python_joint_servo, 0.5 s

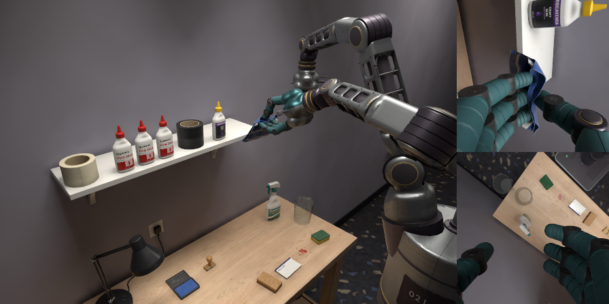R joints 67 2 -51 87 11 75 -159, -193 -799 1608, 0 0 -100, 77 64 0, 91, tips 0 -87 232, 37 33 235, 0 32 234, -37 32 235. L joints -41 71 70 94 73 -43 59, 126 -754 1662, 1 -86 -51, 0 -51 86, 0, tips 0 15 232, 37 -13 235, 0 -14 238, -37 -13 235. Torso joints 462. Camera 1111 103 2103, -60 -68 -42, -75 66 -1
right.servo_j([1.177, 0.027, -0.892, 1.515, 0.194, 1.302, -2.781])
right.gripper.move(0.091)
right.move_thumb(0.000, -0.087, 0.232)
right.move_index(0.037, 0.033, 0.235)
right.move_middle(0.000, 0.032, 0.234)
right.move_ring(-0.037, 0.032, 0.235)
left.servo_j([-0.715, 1.247, 1.228, 1.633, 1.270, -0.753, 1.023])
left.gripper.move(0.000)
left.move_thumb(0.000, 0.015, 0.232)
left.move_index(0.037, -0.013, 0.235)
left.move_middle(0.000, -0.014, 0.238)
left.move_ring(-0.037, -0.013, 0.235)
torso.move(0.462)

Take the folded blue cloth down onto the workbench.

right.servo_j([1.176, 0.026, -0.892, 1.516, 0.193, 1.300, -2.780])
right.gripper.move(0.092)
right.move_index(0.037, 0.033, 0.234)
right.move_middle(0.000, 0.033, 0.234)
right.move_ring(-0.037, 0.033, 0.235)
left.servo_j([-0.695, 1.250, 1.234, 1.666, 1.273, -0.768, 1.024])
left.move_thumb(0.000, 0.007, 0.229)
left.move_middle(0.000, -0.002, 0.234)
left.move_ring(-0.037, -0.012, 0.235)
